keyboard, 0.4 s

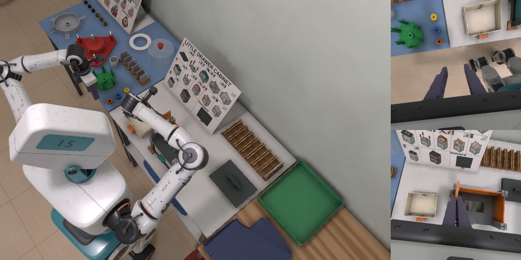R -91 1147 638, 36 89 29, 63 0 -78, 3. L -406 1155 763, 0 100 0, 63 0 -78, 44. Base. Camera 1402, 4 89 45, 100 -5 0

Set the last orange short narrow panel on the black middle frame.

R> a1 f4 x3
